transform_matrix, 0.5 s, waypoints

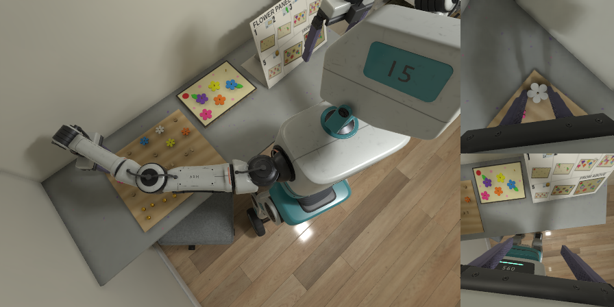R 290 -93 373, 0 0 -100, 0 -100 0, 128. L 399 720 30, 0 0 -100, 89 -45 0, 53. Base. Camera -86 390 930, 33 -13 -94, -43 -90 -2
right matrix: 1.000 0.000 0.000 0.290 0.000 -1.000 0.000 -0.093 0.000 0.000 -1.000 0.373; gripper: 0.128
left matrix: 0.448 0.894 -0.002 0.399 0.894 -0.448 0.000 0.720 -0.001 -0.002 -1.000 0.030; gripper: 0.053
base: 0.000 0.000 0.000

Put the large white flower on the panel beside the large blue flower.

left matrix: 0.500 0.866 0.001 0.418 0.866 -0.500 0.001 0.669 0.001 0.000 -1.000 0.061; gripper: 0.043
